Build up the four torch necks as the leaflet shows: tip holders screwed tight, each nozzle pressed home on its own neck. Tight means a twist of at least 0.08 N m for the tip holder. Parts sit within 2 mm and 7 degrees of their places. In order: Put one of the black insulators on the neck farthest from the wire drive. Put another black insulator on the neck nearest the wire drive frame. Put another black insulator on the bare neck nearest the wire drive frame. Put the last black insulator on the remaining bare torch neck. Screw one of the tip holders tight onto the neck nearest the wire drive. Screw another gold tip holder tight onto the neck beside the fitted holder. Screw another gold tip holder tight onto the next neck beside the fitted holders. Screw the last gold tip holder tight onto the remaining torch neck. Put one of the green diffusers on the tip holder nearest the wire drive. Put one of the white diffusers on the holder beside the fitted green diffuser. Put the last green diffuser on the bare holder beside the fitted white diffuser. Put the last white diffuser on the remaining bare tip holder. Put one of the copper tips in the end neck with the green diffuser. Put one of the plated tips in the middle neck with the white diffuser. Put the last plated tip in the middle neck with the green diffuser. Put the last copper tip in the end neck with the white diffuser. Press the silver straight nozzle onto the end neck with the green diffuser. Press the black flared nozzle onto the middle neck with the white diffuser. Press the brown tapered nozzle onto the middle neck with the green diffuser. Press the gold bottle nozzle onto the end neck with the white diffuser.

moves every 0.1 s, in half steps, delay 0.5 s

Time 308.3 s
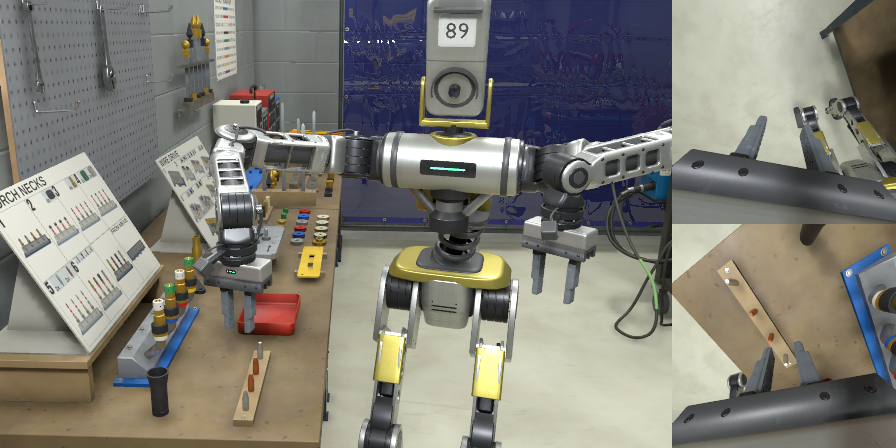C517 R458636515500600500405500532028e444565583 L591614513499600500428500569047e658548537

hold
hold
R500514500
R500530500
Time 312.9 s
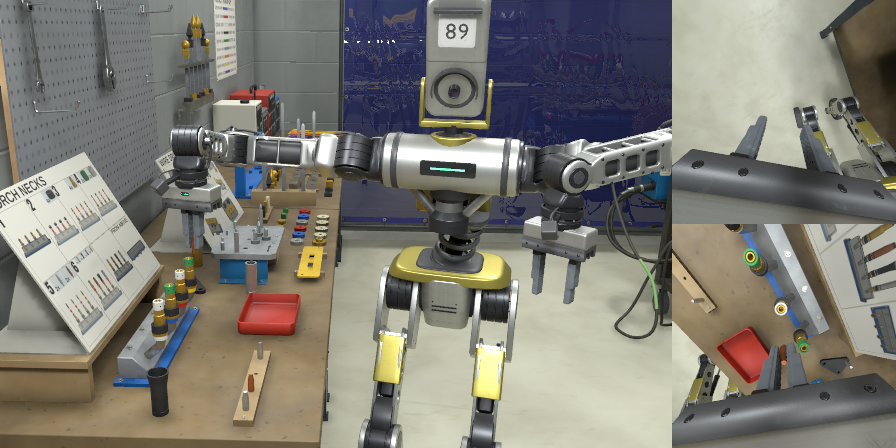C517 R422610573500600499405500532009e435576642 L591614513499600500428500569047e658549537

hold
R500502500
hold
hold
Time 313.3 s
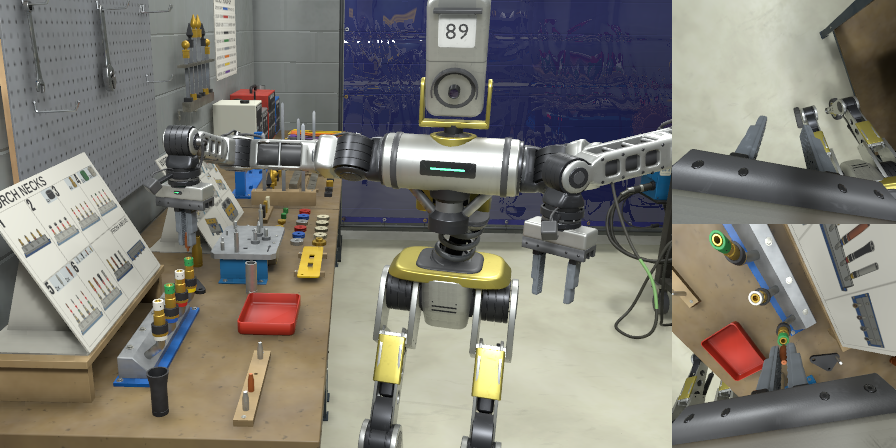C517 R419614576500600500405500532009e436577644 L591614513499600500428500569047e658549537

hold
R500504500
R500510500
R500516500
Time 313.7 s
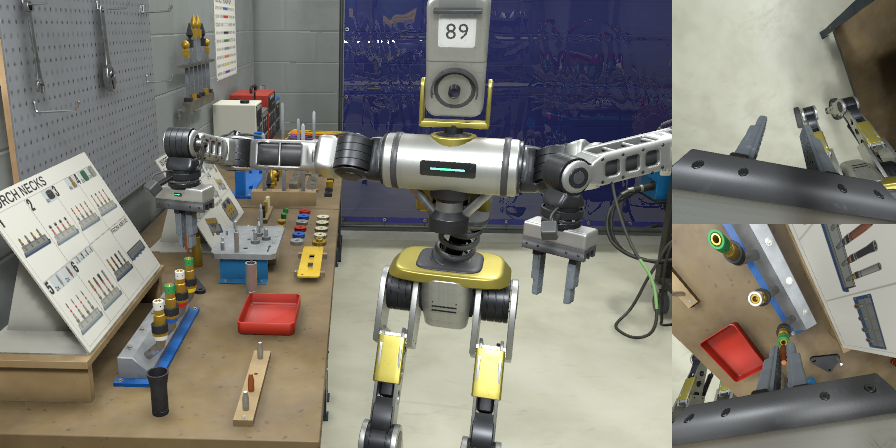C517 R419614576500600500405500532009e436577644 L591614513499600500428500569047e658549537

R500516500
R500516500
R500514500
R500510500
hold
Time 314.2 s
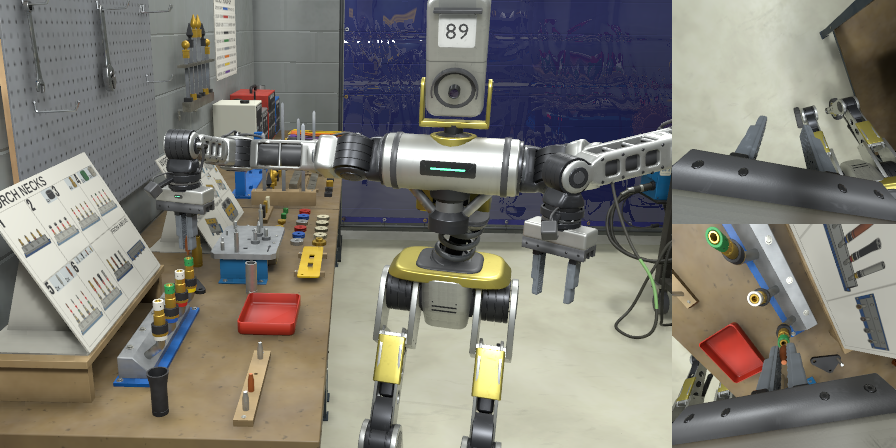C517 R419616576500600500405500532009e436577644 L591614513499600500428500569047e658549537

hold
R500500500500500500519
hold
hold
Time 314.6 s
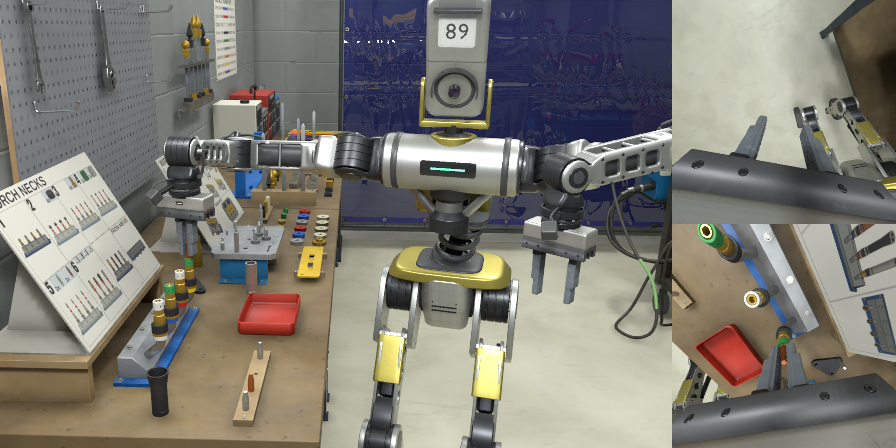C517 R419619576500600500405500532009e436578645 L591614513499600500428500569047e658549537

hold
R500496500
R500478500
R500458498
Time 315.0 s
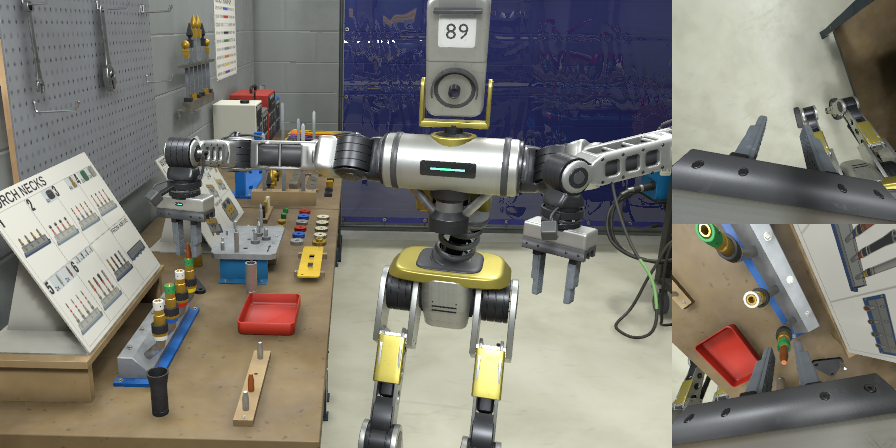C517 R419619576500600500405500532028e436578645 L591614513499600500428500569047e658549537

R503434486500498500500
R508424470
R516458441500498500500
R525504415500496500500
R534536404e492460431
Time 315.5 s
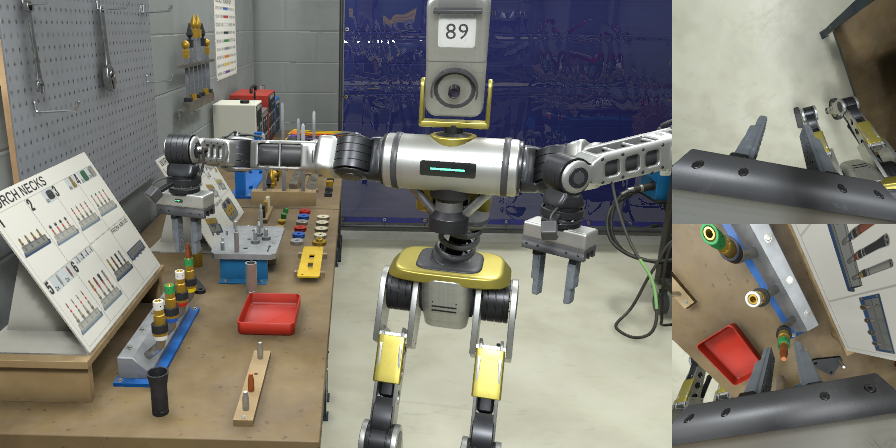C517 R419615576500600500405500532028e436577644 L591614513499600500428500569047e658549537

R542548406500496500500
R552552415
R559558422498498500500
R567558428498498500500
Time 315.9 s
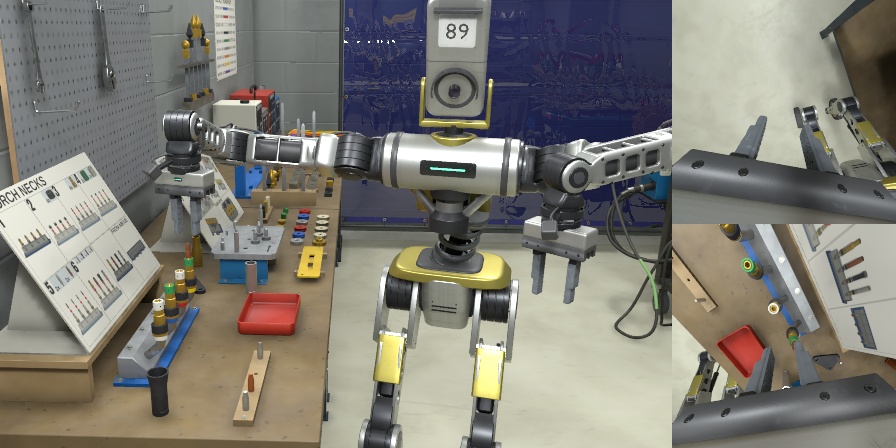C517 R422606565500600500405500530028e434570633 L591614513499600500428500569047e658549537

R574558435498496500500
R582556443e510494437
R583556451500496500500e514494435
R583558459e516498437
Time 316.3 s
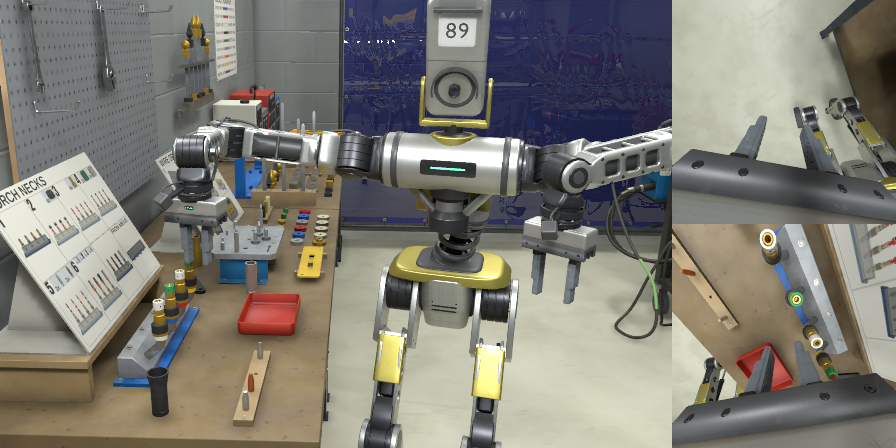C517 R433617546500600500404500528028e433565618 L591614513499600500428500569047e658548537

R576558467498496498500
R551552479
R525546490
R508530497500500500500
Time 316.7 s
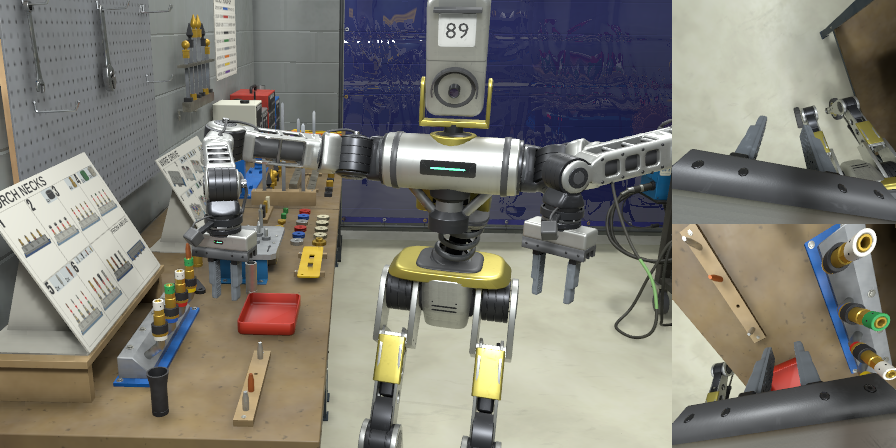C517 R450629534500600500403500526028e436563604 L591614513499600500428500569047e658548537

R502514500
R500504502
hold
hold
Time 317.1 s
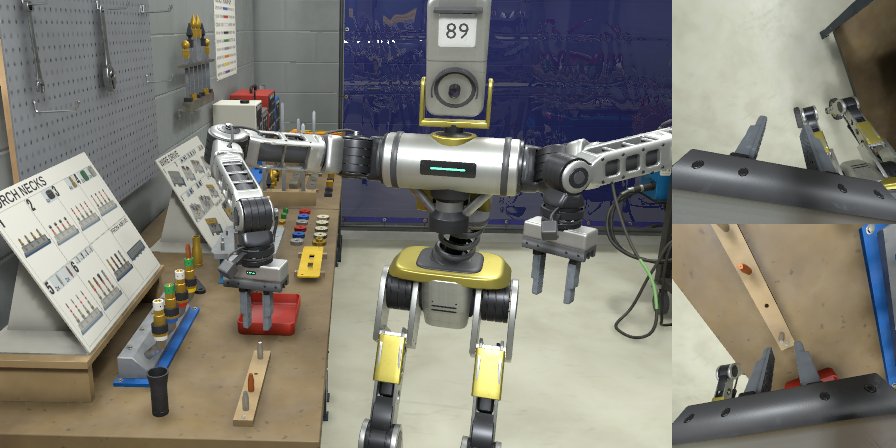C517 R461640529500600499403500524028e438566595 L591614513499600500428500569047e658548537

hold
R500514500
R500528502
R500540502
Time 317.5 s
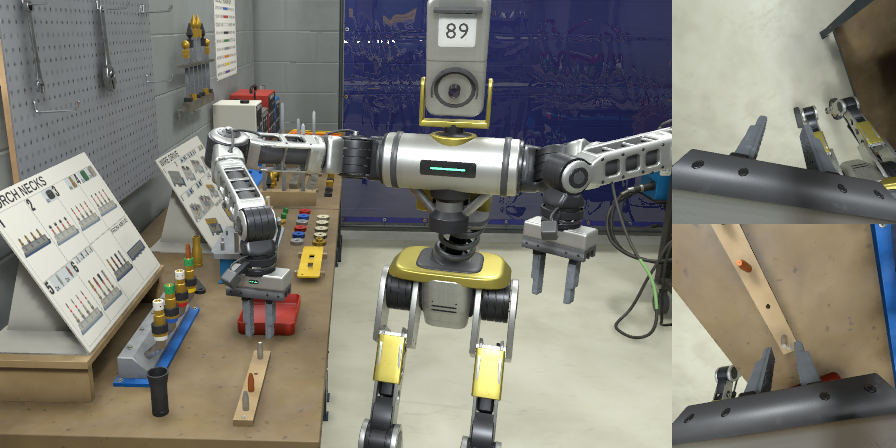C517 R462642529500600500403500524028e438566594 L591614513499600500428500569047e658548537

R498540502
R498532500
R500520500
hold
R500502500
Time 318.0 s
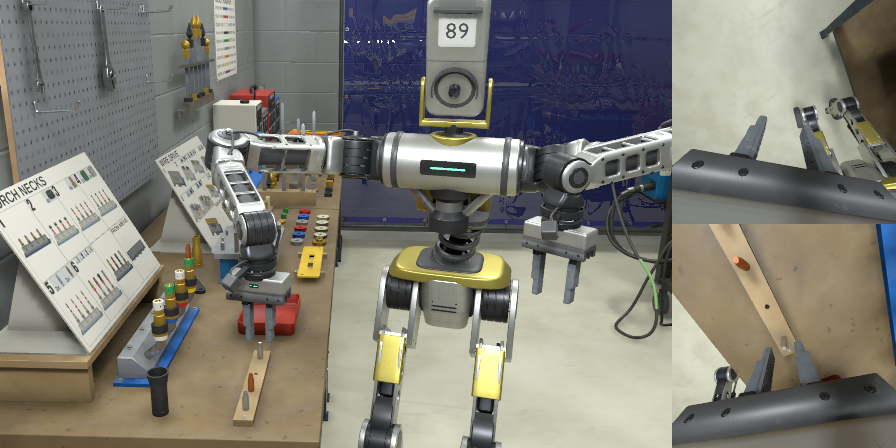C517 R462646530500600500403500524028e439568594 L591614513499600500428500569047e658548537

R500500500500500500471
hold
hold
hold
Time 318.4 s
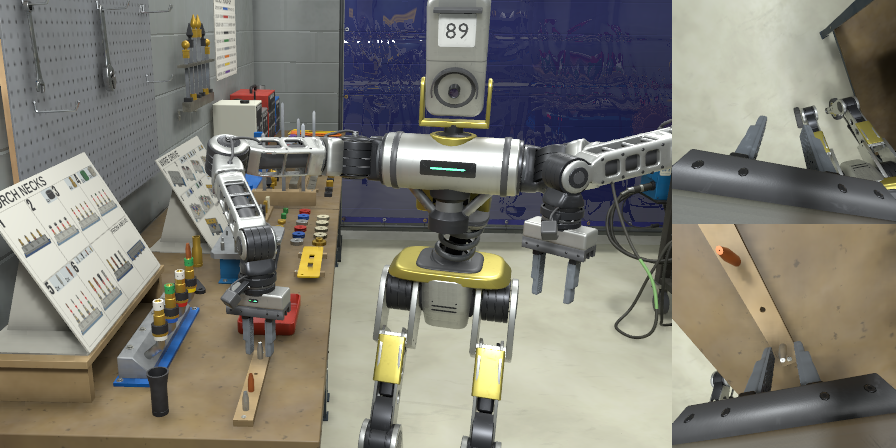C517 R461652530500600500403500524028e439570593 L591614513499600500428500569047e658548537

R500498500
R500480500
R498458502
R494438506
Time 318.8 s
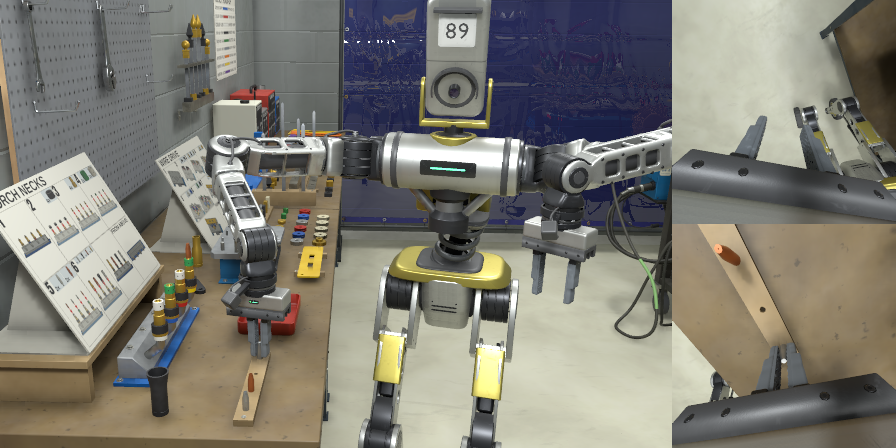C517 R462652530500600500403500524009e439570593 L591614513499600500428500569047e658548537

R487430509
R481442513
R479466515
R487486509
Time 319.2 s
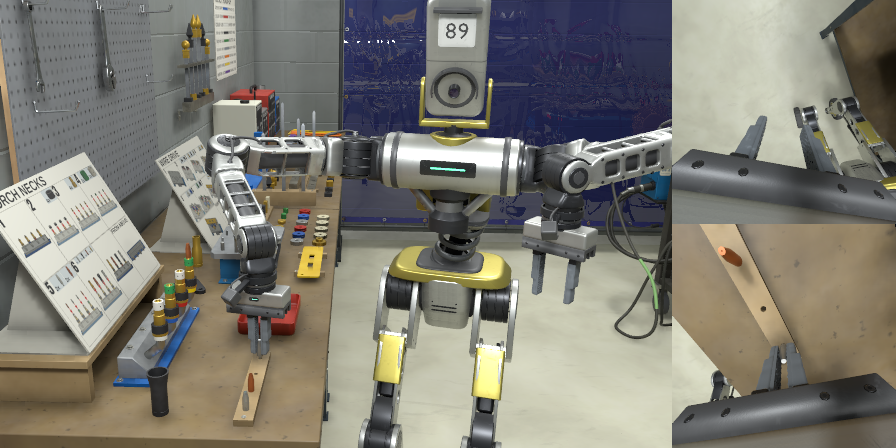C517 R461648530500600499403500524009e438569594 L591614513499600500428500569047e658548537

hold
R500500500
hold
R496498502
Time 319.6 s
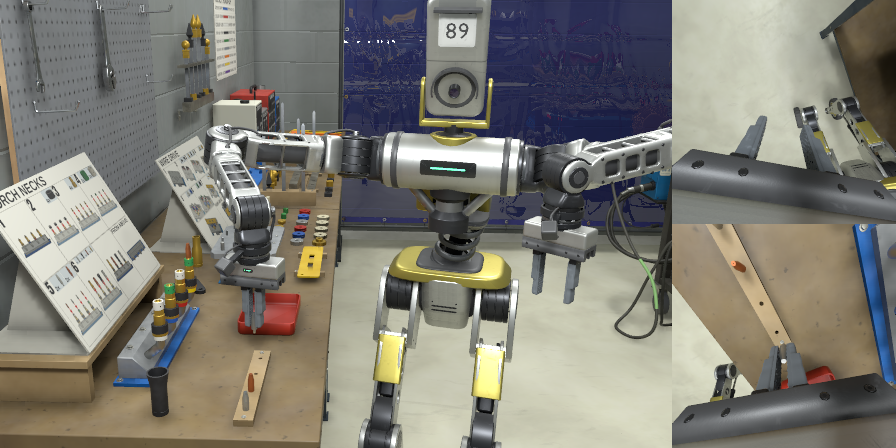C517 R458636532500600499403500524009e437566600 L591614513499600500428500569047e658548537

R485490509
R471478520e494488528
R452464533e489492551
R435452544e488498563
R425446551
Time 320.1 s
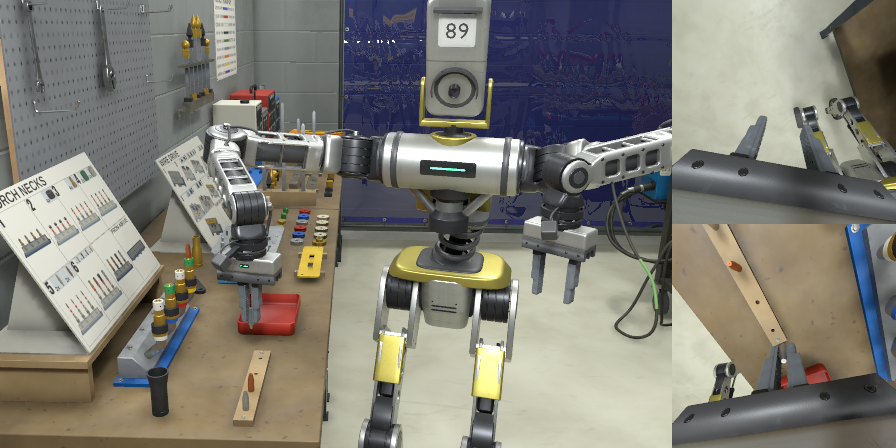C517 R457636533500600500403500524009e436566600 L591614513499600500428500569047e658548537

R422444553
R423442551
R423444551
R425446551
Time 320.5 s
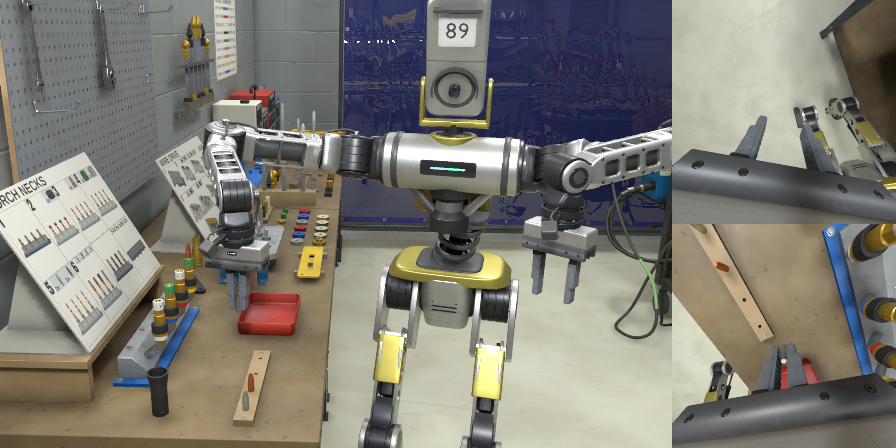C517 R447629539500600499403501524009e434564610 L591614513499600500428500569047e658548537

R429452550
R448480537
R469512520
R486520507
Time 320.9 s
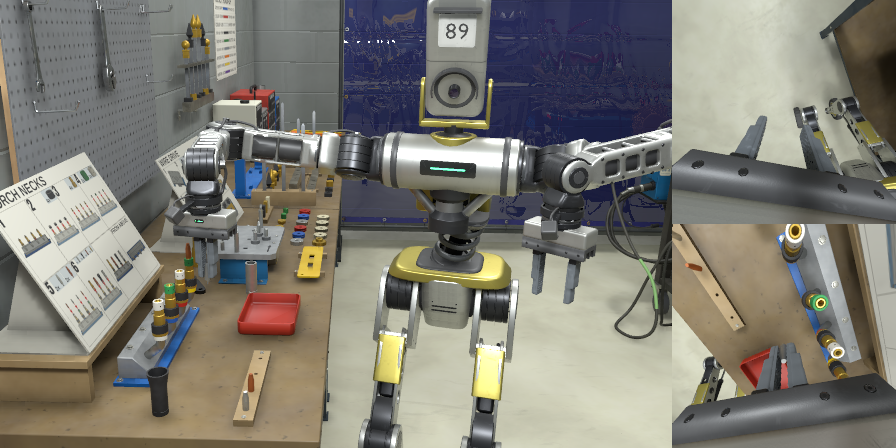C517 R433618549501600499403501524009e433566620 L591614513499600500428500569047e658549537

R496514502
hold
R500504500
hold
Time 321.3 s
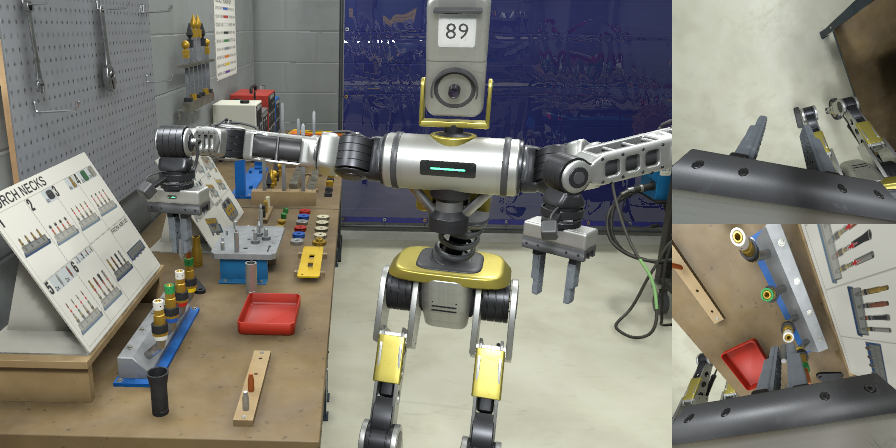C517 R419612558501600499403501524009e433568628 L591614513499600500428500569047e658549537

hold
hold
R500506498
R500510496
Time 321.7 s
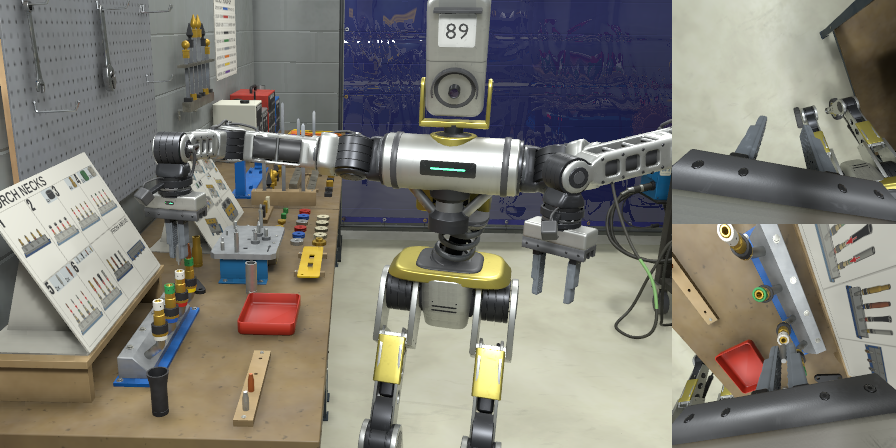C517 R419614558500600500403500524009e433568628 L591614513499600500428500569047e658549537

R500516498
R500518500
R500518500
R500514500
R500508500
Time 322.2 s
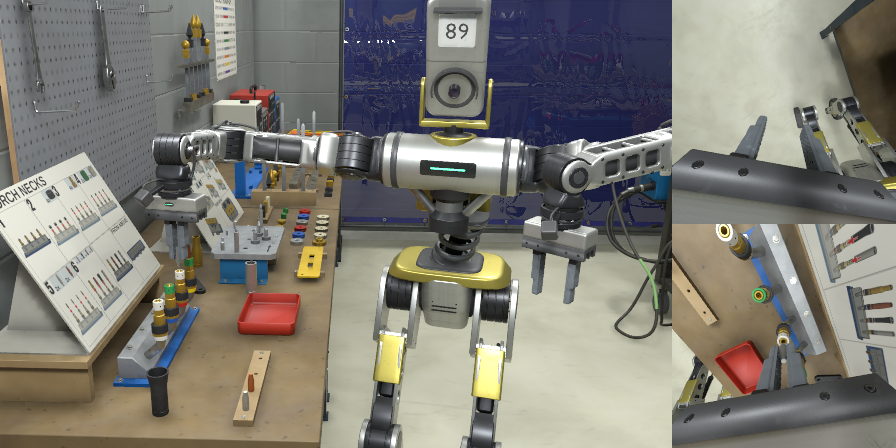C517 R419615558500600500403500524009e433568628 L591614513499600500428500569047e658549537

hold
hold
R500502500500500500519
hold
